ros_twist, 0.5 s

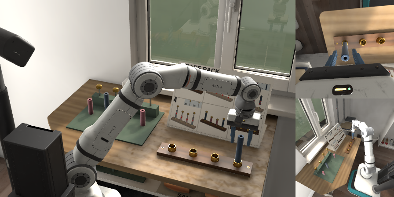R 394 -505 137, 0 0 -100, 1 100 0, 49. Base. Camera -860 -609 1038, 81 31 -51, 35 -94 -1

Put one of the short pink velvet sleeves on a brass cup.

twist: {linear: {x: 0.015, y: 0.087, z: 0.110}, angular: {x: 0.00, y: 0.00, z: 0.00}}
gripper: {position: 0.049}
cmd_vel: {linear: {x: 0.000, y: 0.000}, angular: {z: 0.000}}
